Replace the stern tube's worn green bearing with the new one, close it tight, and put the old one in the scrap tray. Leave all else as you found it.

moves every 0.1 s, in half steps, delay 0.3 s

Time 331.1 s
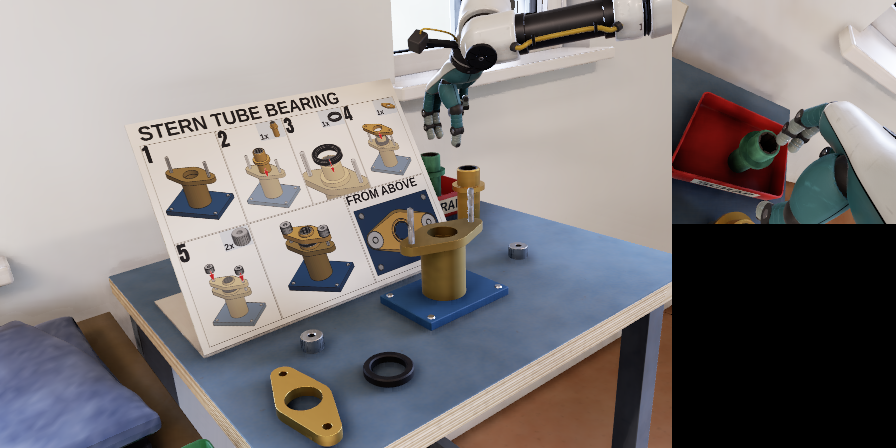C520 R543557507500600500471500596059t515510625i524584626m507584625r490540566l478539559e618502437

R525506455500532500500
R517510466498524500500
R507516479498514500500
R502518488
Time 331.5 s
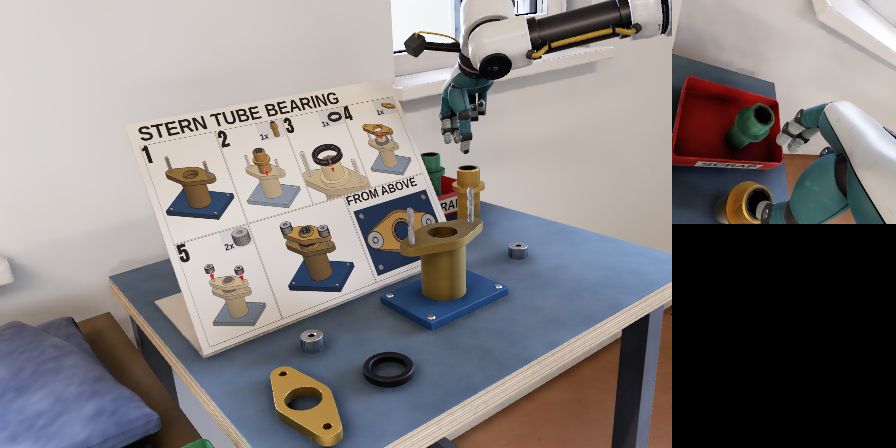C520 R548558499500600501494499600059t515510625i524584626m507584625r490540566l478539559e622501437

R499516494
hold
hold
R500496498
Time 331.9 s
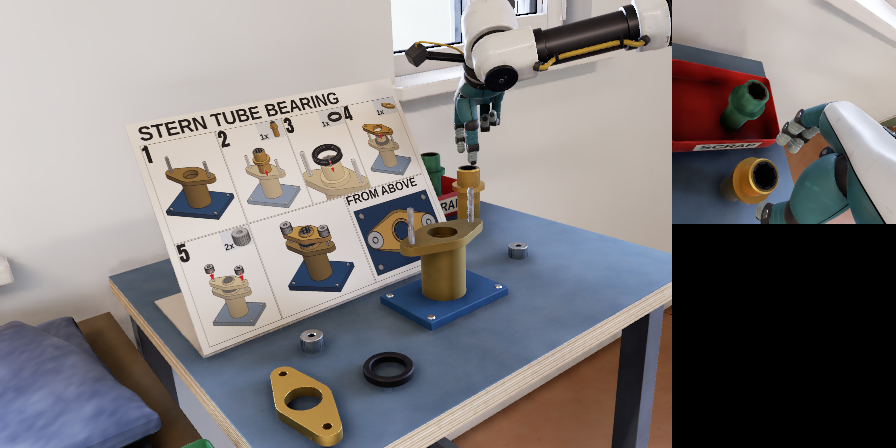C520 R550561494500600500506500600059t515510625i524584626m507584625r490540566l478539559e623505434

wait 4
R500498500
hold
hold
hold
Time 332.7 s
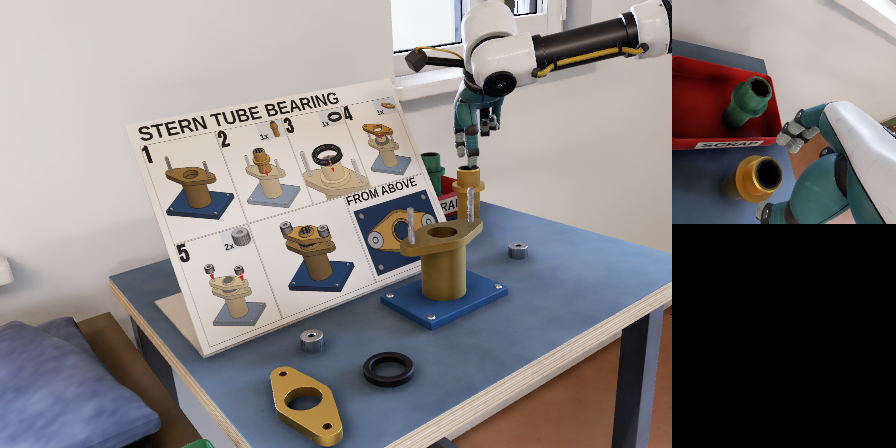C520 R550563494500600500506500600059t515510625i524584626m507584625r490540566l478539559e623506433

R498502498
R496508497
R498512498
R500512500
R500512500
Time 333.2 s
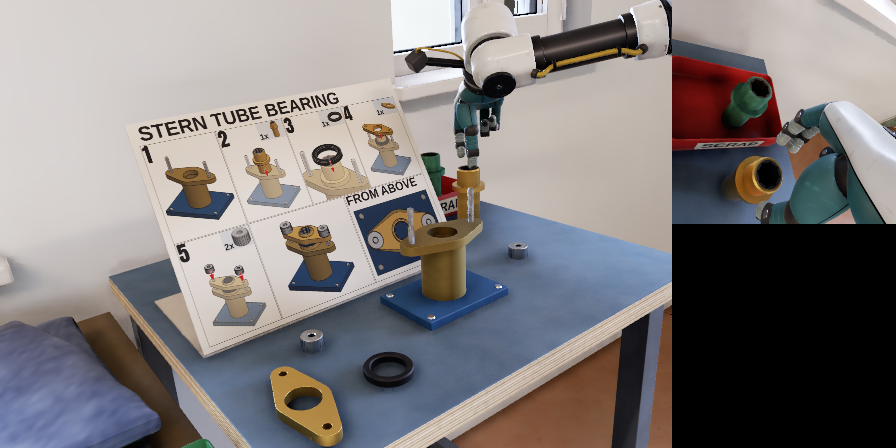C520 R550564494500600500506500600059t515510625i524584626m507584625r490540566l478539559e622507433

R500512498
R501512496
R499512496
R498512498
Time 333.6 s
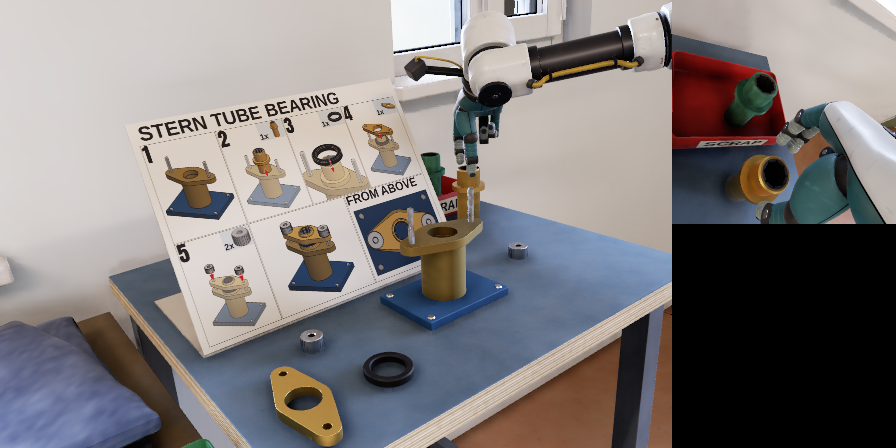C520 R550566494500600500506500600059t515510625i524584626m507584625r490540566l478539559e621510431

R498512498
hold
hold
hold
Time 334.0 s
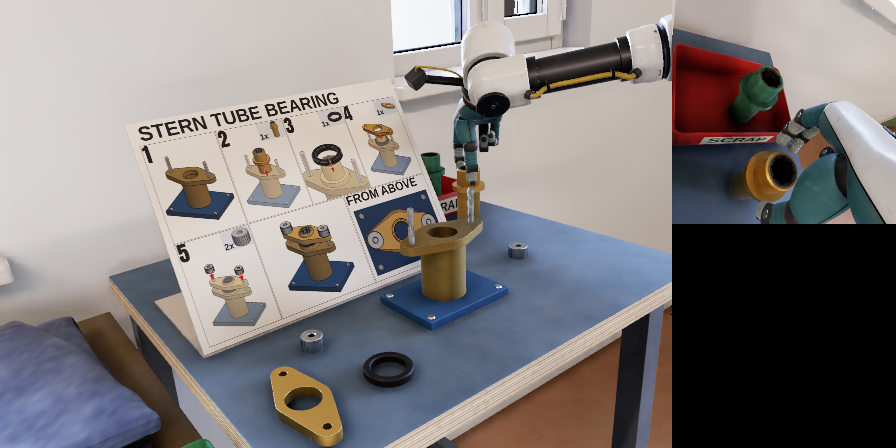C520 R550570494500600500506500600059t515510625i524584626m507584625r490540566l478539559e620514429

Rt500505500i500495500m500495500
hold
Ri500495500m500495500
Rt500504500i500495500m500495500
Rt500504500i500494500m500495500
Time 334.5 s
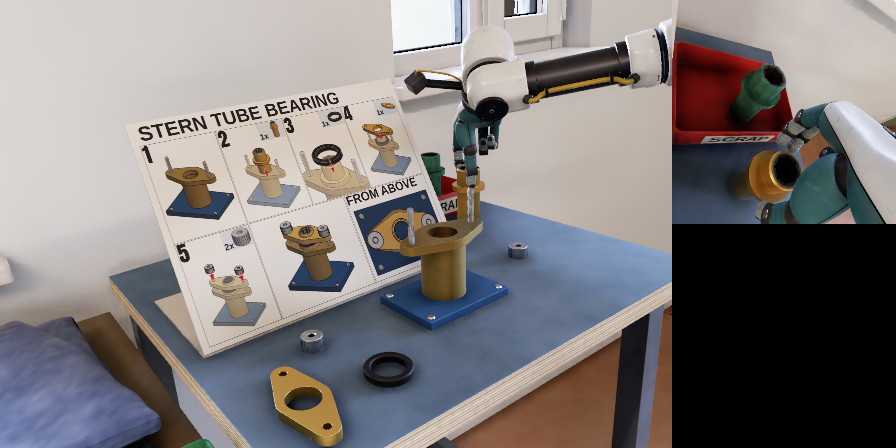C520 R550571494500600500506500600056t515511625i524582626m507582625r490540566l478539559e619514428

Rt500504500i500494500m500495500
Rt500504500i500494500m500495500
Rt500504500i500494500m500495500
Rt500505500i500494500m500495500
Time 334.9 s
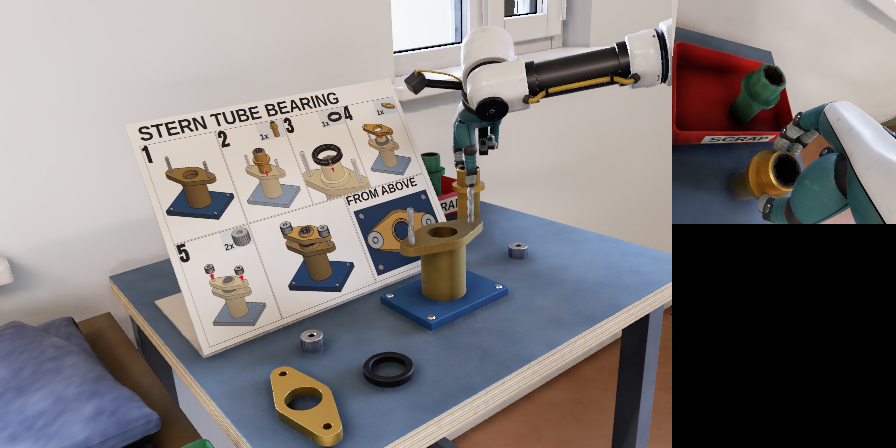C520 R550571494500600500506500600044t515517625i524575626m507575625r490540566l478539559e619514428

Rt500505500i500499500m500495500
Rt500507499i500496499m500497499
Rt501520495i499489497m499491496r500501498l501501498
Rt502525493i498486496m499488495r500500497
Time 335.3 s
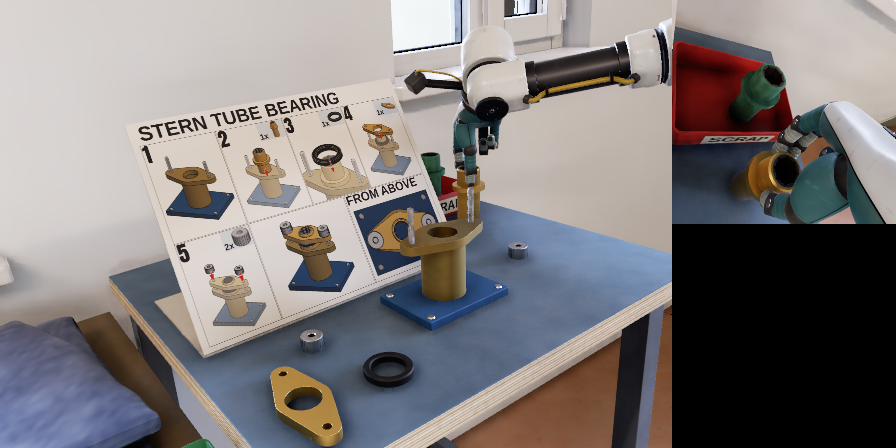C520 R550571494500600500506500600033t515521625i524568626m507569626r490540566l478539559e619514428

Rt502524493r500500497l501500497
Rt502525493i498485496m500487496r500500497l500500498
Rr500500497l500500498
Rr500500497l500500498
hold
Rm499487495r500501497l500501498
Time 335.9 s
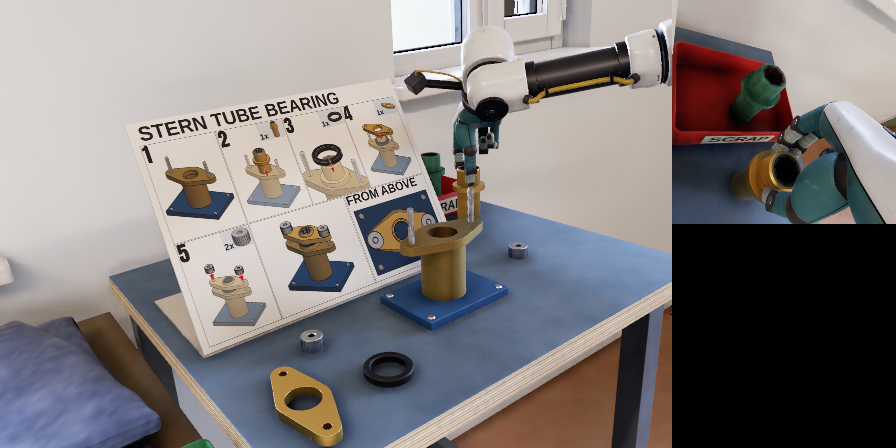C520 R550571494500600500506500600030t515523624i524568626m506569625r490540562l479540556e619514428

R501492496
R501482496500502500500t503526492r500501498l500501498
R500474498500504500500
R498466498t503529490i497484495m500486494r499501498l500501498
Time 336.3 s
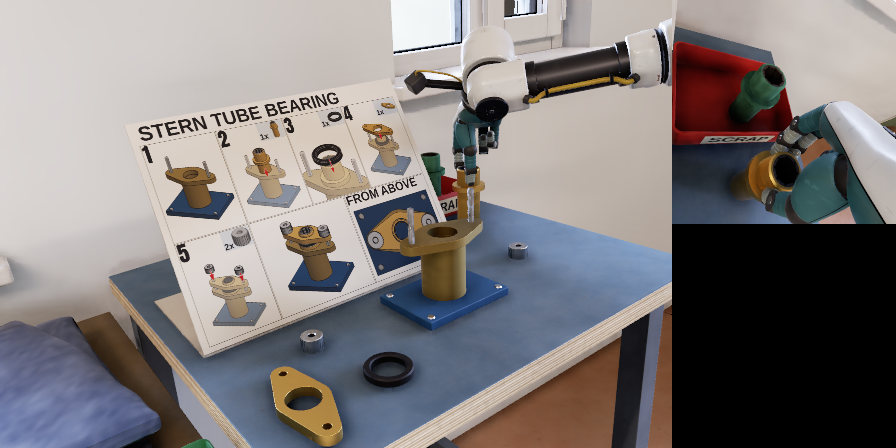C520 R550571494500600500506500600030t515523625i524567626m506568625r490541559l479540553e619514428

R499462492500504500500t503532488i497482494m500484493
R498456486500506500500t504535487i497480494m500482493r500501499
R496456475500508498500i497480493r500502499
R494456461500508498500
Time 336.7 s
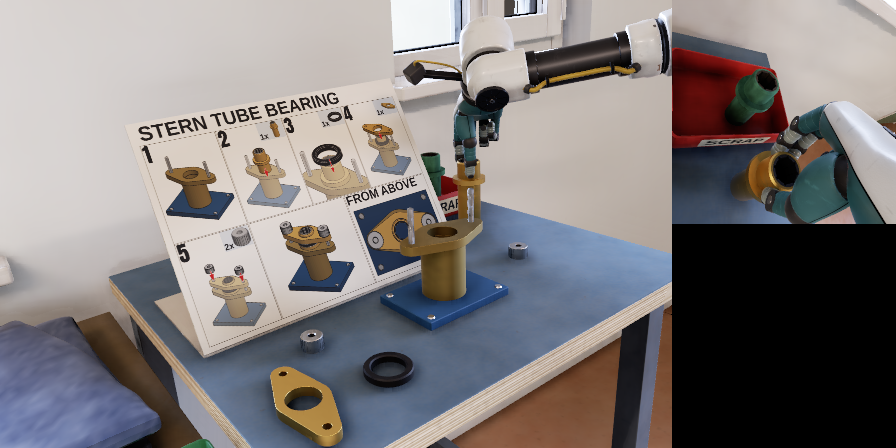C520 R550567494500600500508500600029t515523624i524567626m506568625r490542556l478542551e620512430

R491456452500510500500
R492456448500510500500
R492456448500510500500
R492460448500510500500
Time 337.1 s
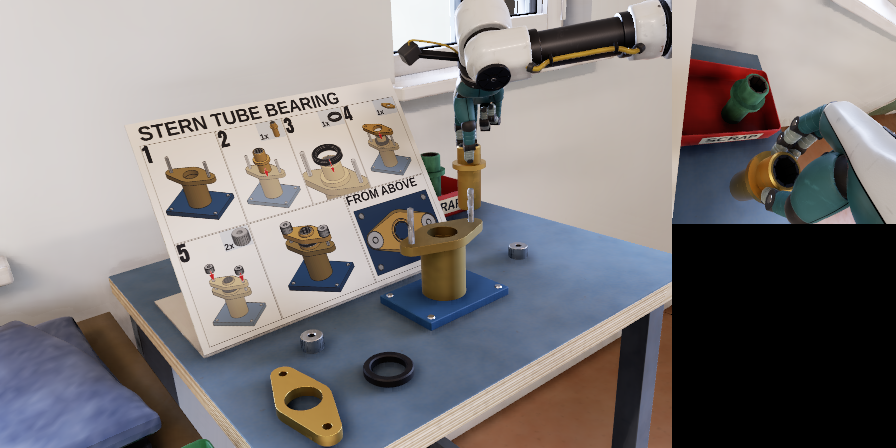C520 R549559488500600500514500599029t516523624i524567626m506567626r490543555l478542551e621508433

R487464450
R479470448
R473474447
R468478447498498500500
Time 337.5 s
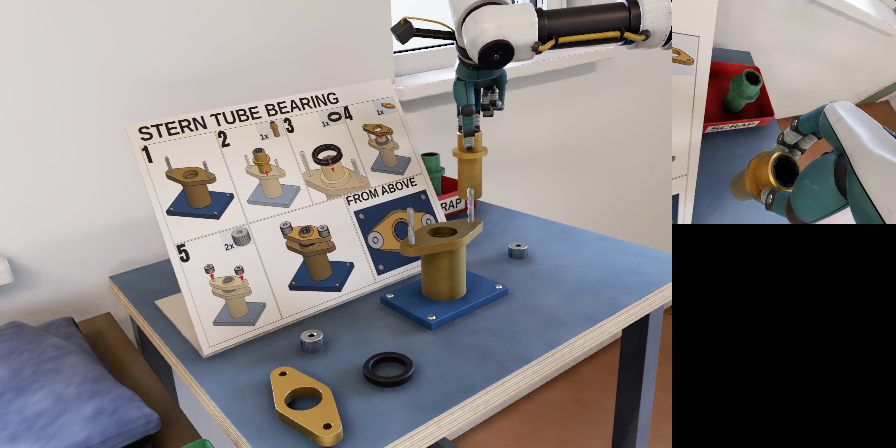C520 R547551478500600501521500598029t516523624i524567626m506567626r490543555l478542551e621507433

R465480448498496500500
R463480450500494500500
R465482452500492498500
R465482452500490498500
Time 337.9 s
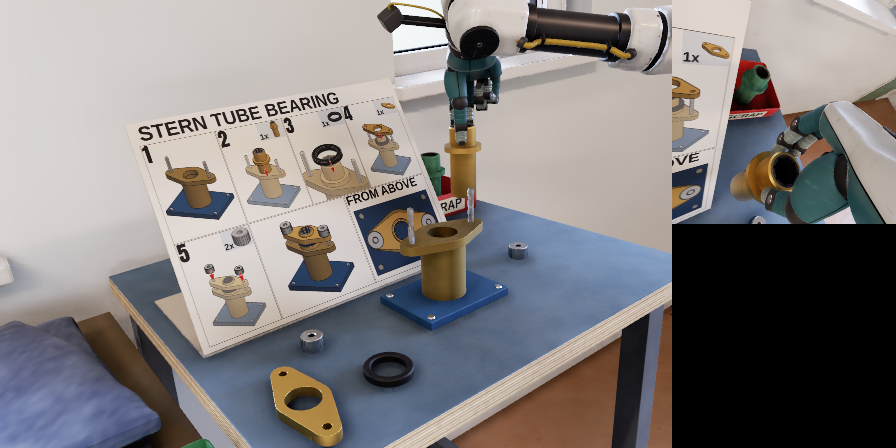C520 R542547467500600500520500598029t516523624i524567626m506567626r490543555l478542551e615517427

R463484452500486500500
R461486452500480502500
R460488454500476500500t502536486
R460488456500474500500
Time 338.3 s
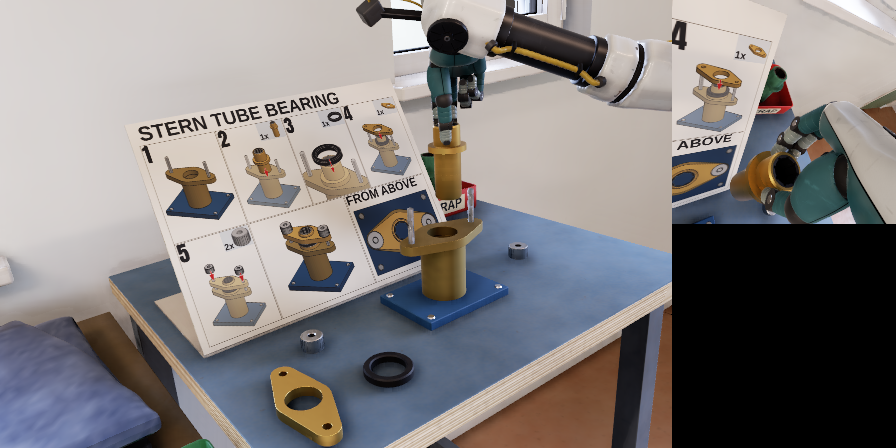C520 R534544458501600500514500599029t516523625i524567626m506567626r490543555l478542551e603528416

R466488455500474500500
R477490452500474500500
R491492452500476502500
R505494454500478502500
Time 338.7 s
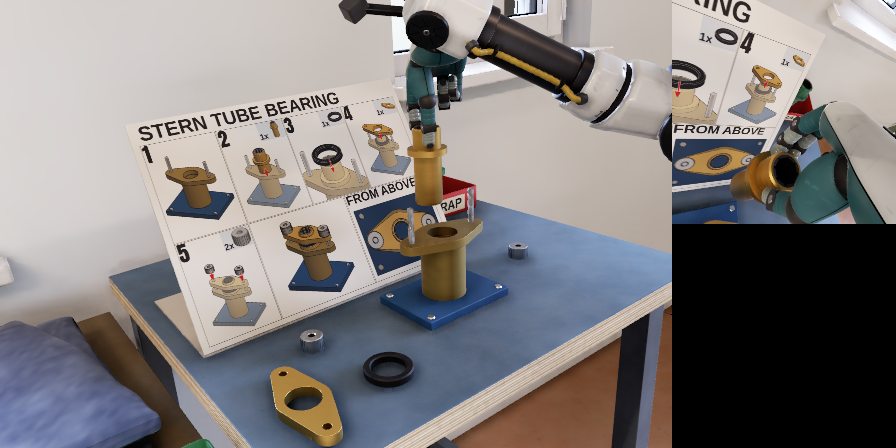C520 R526543448501600500497500600029t515523624i524567626m506568626r490543555l478542551e594534406

R513494455500480500500
R517494456500480500500
R519494456500480500500
R518494458500482500500
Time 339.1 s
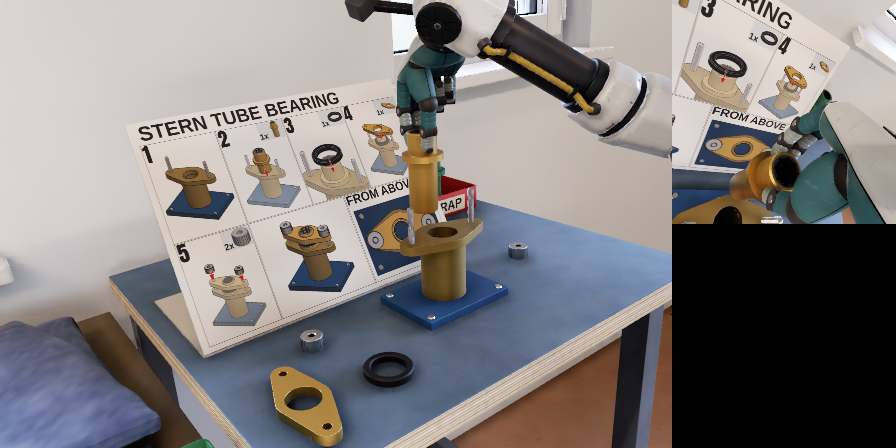C520 R524542439500600500480500598029t515523624i524567626m506568626r490543555l478542551e594537398

R515496468500486500500
R507496483
hold
hold
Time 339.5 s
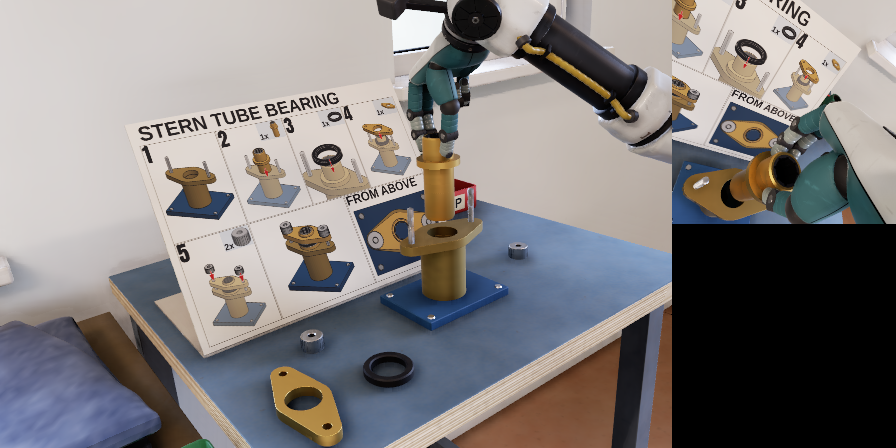C520 R528542432500600500468500595029t515523624i524567626m506568626r490543555l478542551e599540393

R500494498
R500496498
R501500496
R499504496
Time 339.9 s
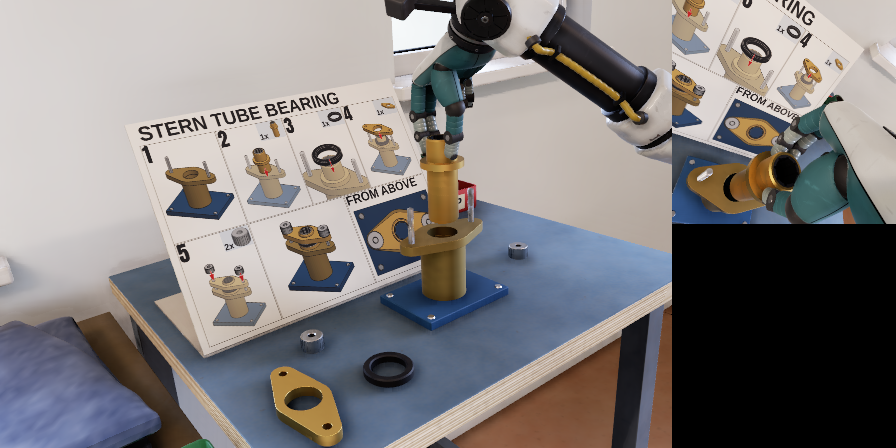C520 R528542430500600500465500594029t515523624i524567626m506568626r490543555l478542551e600541392

R499504496
R498506498
R498506498
R500506498t504535487m500482492
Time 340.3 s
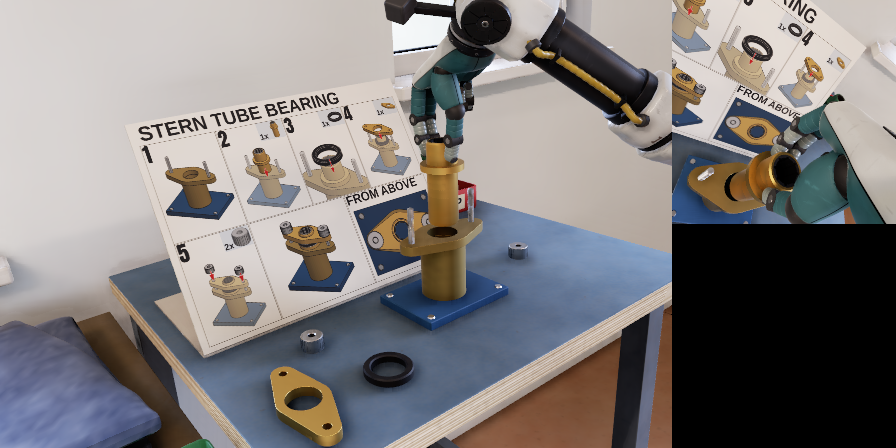C520 R528544430500600500465500594029t515523624i524567626m506568626r490543555l478542551e600541391

R501504496
R499502496
R499502496
R500502498
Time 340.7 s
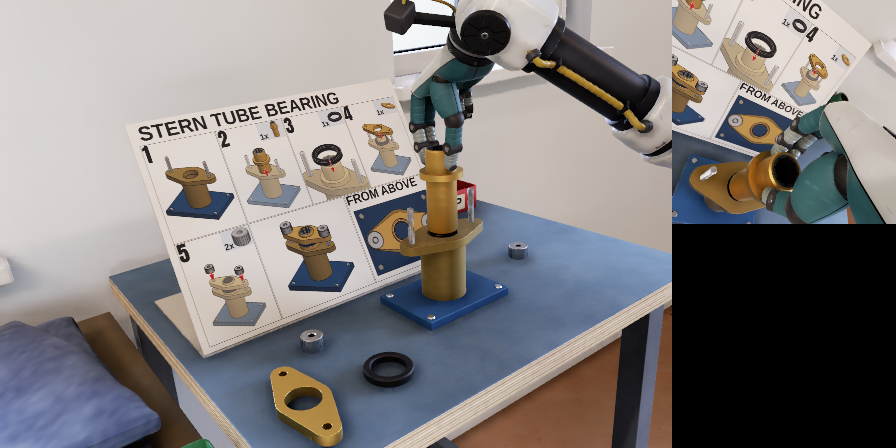C520 R528546430501600500465500594029t515523624i524567626m507568626r490543555l478542551e601542390

R500502498
R500500498
R501502496
hold
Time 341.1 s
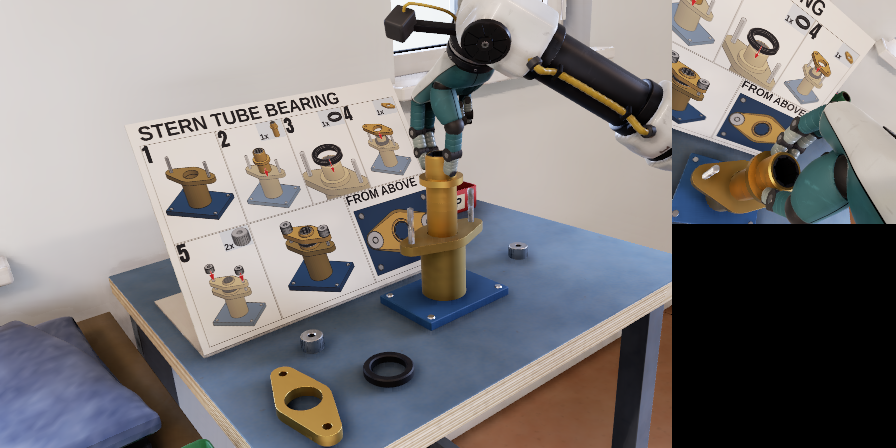C520 R528548430500600500465500594029t515523624i524567626m507568626r490543555l478542551e602542390

R501498496
hold
hold
hold
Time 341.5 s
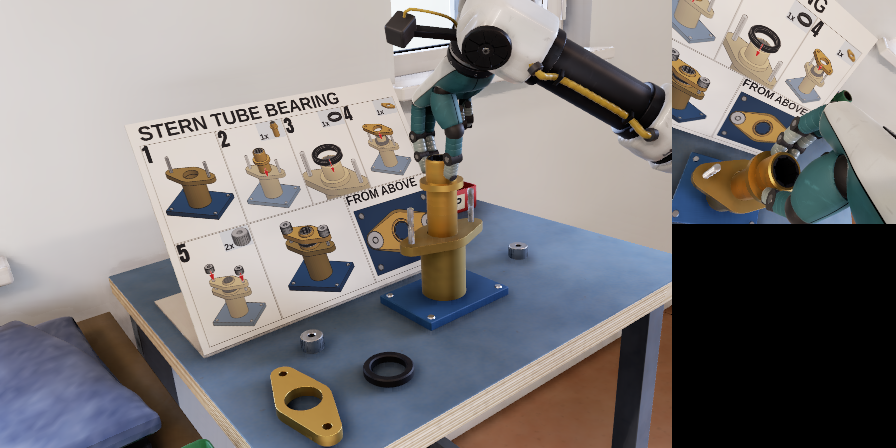C520 R528549430500600500465500594029t515523624i524567626m507568626r490543555l478542551e603542389

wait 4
R501502496
R501508496
R501510496
R498510498
R498510498
R501510496
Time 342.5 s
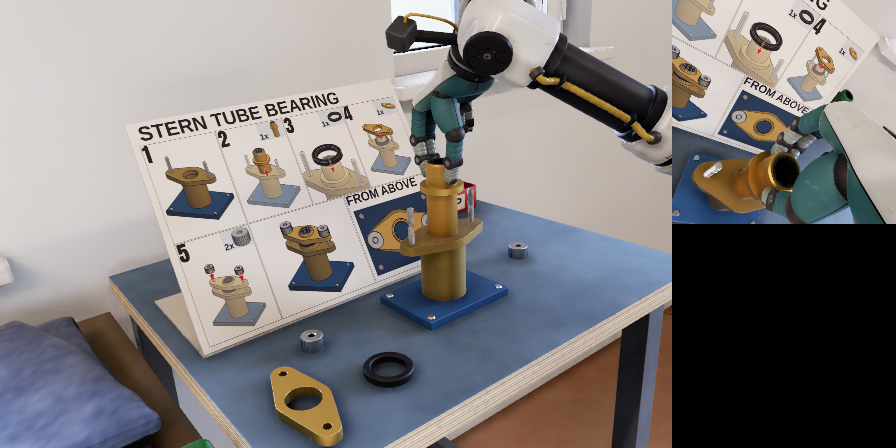C520 R528550430500600500465500594029t515523624i524567626m507568626r490543555l478542551e604542388

R501510496
R501510496
R501510496t505536487
R500510498
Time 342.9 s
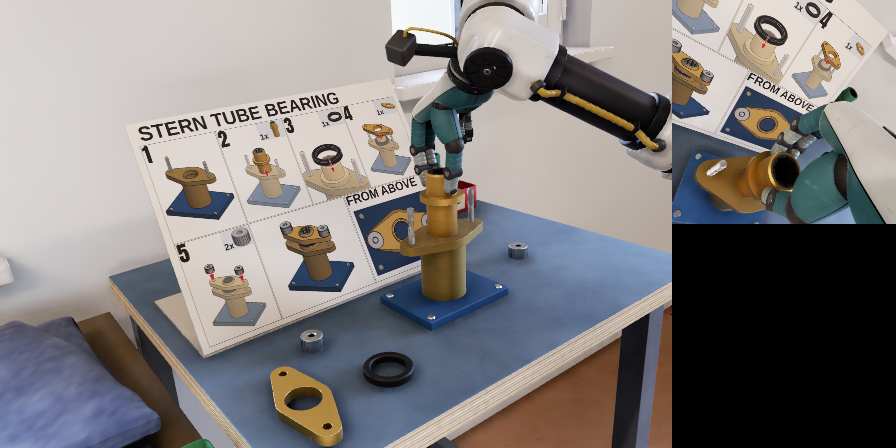C520 R528553430500600500465500594029t515523624i524567626m507568626r490543555l478542551e605543387

R500512498
R500512498
R500510498
R500510498
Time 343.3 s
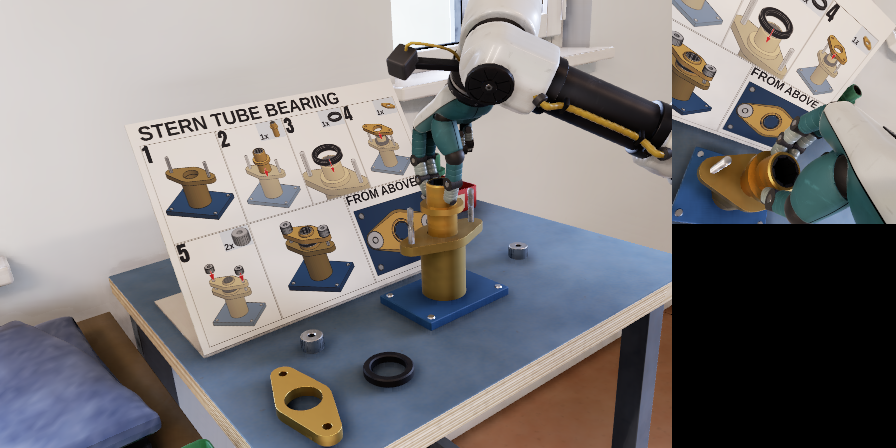C520 R528557430500600500465500594029t516523625i524567626m507567626r490543555l478542551e606543386

R498510498
R499510496
hold
hold
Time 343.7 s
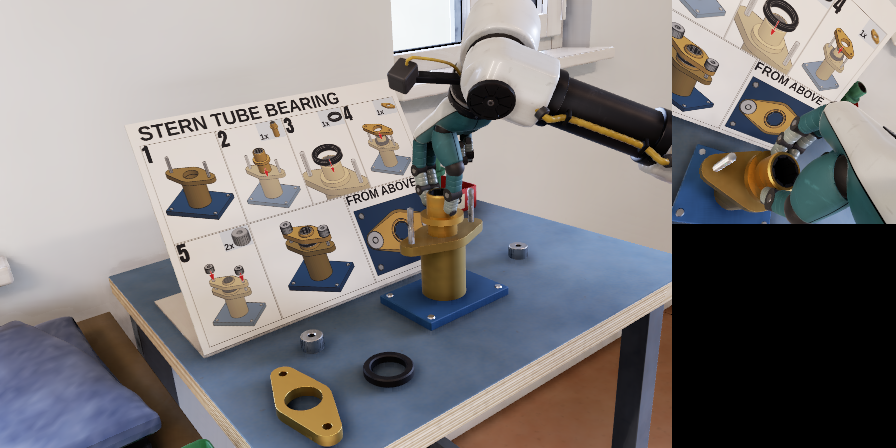C520 R528560430500600500465500594029t516523625i524567626m507567625r490543555l478542551e608543386

hold
R499498496
R499500496
R501502496
R501502496
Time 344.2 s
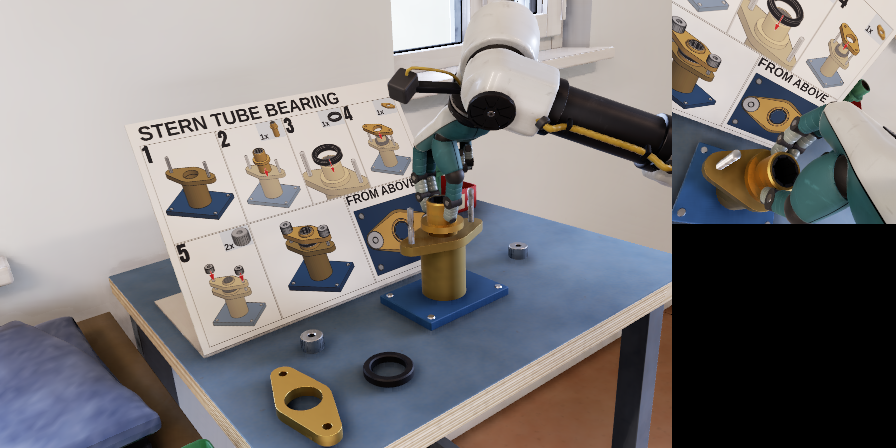C520 R528562430500600500465500594029t516523625i524567626m507567625r490543555l478542551e608544385

R500504498t502535487
R500504498
R500504498
R500502498
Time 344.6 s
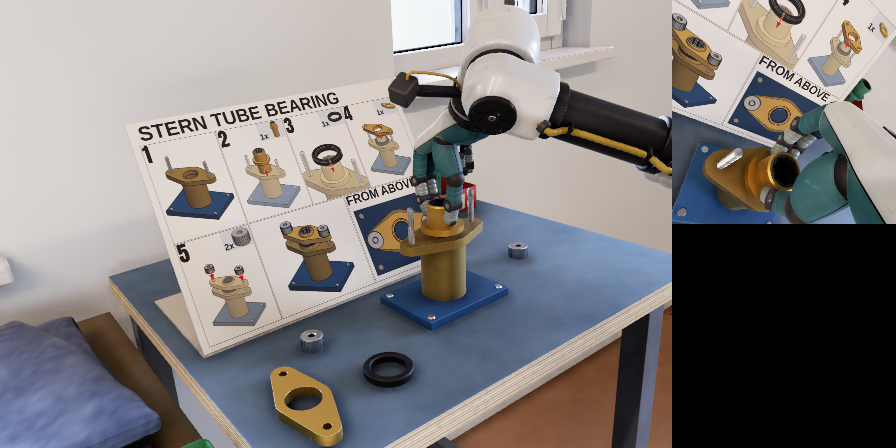C520 R528563430500600500465500594029t516523625i524567626m507567625r490543555l478542551e609544384

hold
R501502496
hold
hold
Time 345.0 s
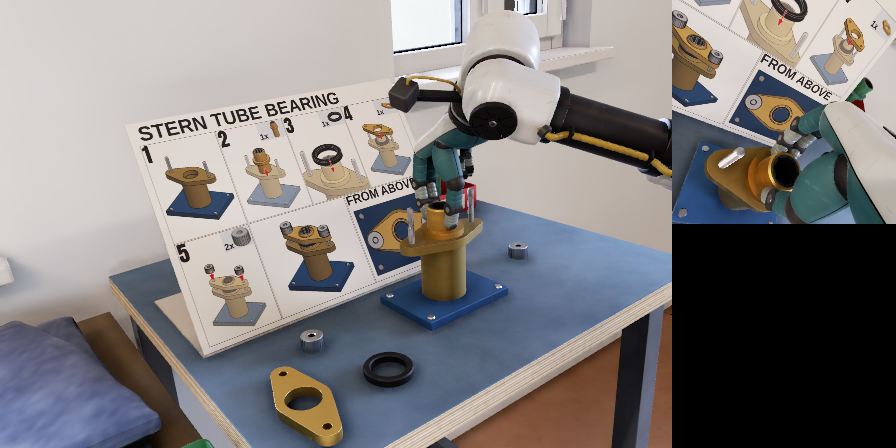C520 R528564430500600500465500594029t516523624i524567626m507567625r490543555l478542551e609544384

Rt501519495i499490497m499491496
R500498498t500501500i500500501m500499500
Rt500498500i500502500m500502500
R500498498t500496500i499504500m501504500
Rt500492499i499510499m500510499r500499502l500499501
Rt500482499i499521499m500521499r500496504l501497503
Rt499486500i500516500m499516500r500499505l500499504
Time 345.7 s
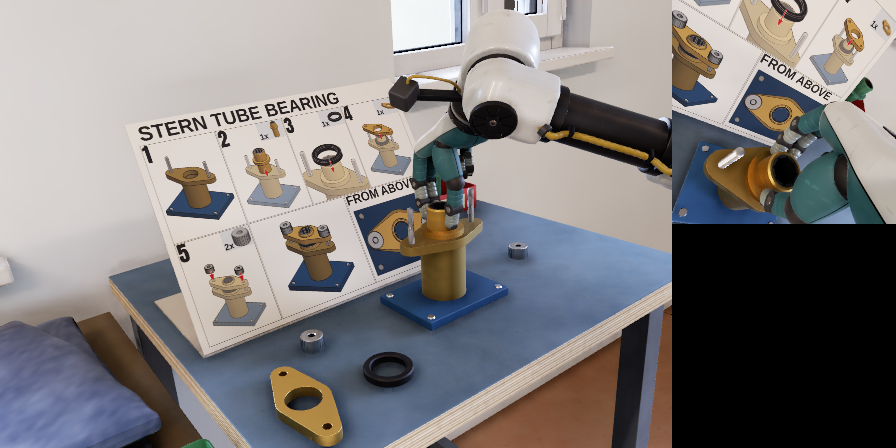C520 R528564430500600500465500594033t516521625i524569626m507569626r490543555l478542551e609544385

Rt499493500m499508500r500499503l500499503
Ri500501500r500501504l501500505
Rr500500504
R500494498l501500504
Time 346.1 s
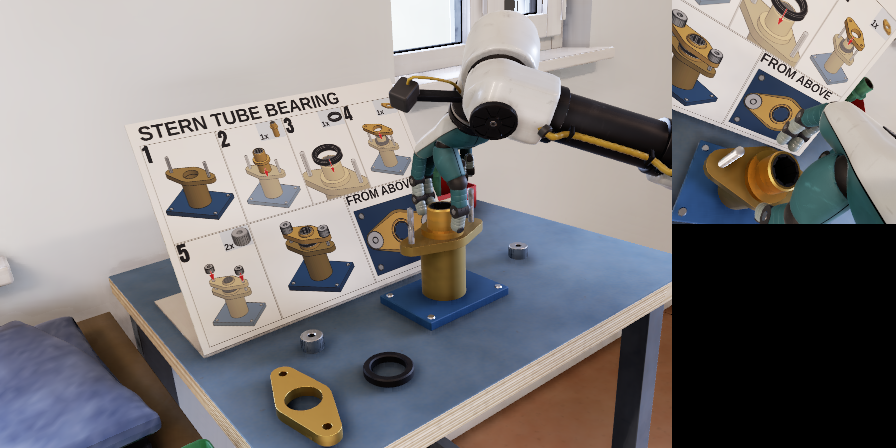C520 R528564430500600500465500594067t515506624i523587626m507588625r490541559l478540554e609544385

R500480498500496500500r500500502l500500502
R498464498500494500500
R498456498500494500500r500499501
R499456496500492500500r500499501
